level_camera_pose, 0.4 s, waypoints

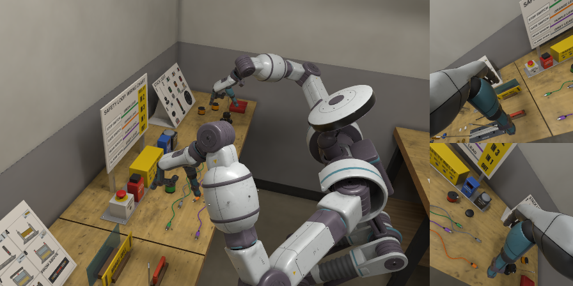R 106 768 1632, 15 97 22, -97 10 21, 83, tips 21 -14 152, 22 125 154, 8 54 93. L -70 686 815, 0 100 0, 99 0 -14, 83, tips 21 14 152, 22 -126 154, 8 -54 93. Base. Camera 1838, 4 53 85, 100 -8 0
R527692658515597522403510521083t500500500i500500500m500500500 L483672454500600500599500486083t500500500i500500500m500500500 B500500500

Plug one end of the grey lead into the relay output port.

R530693659525596515406521526083i500504498 Li500496498
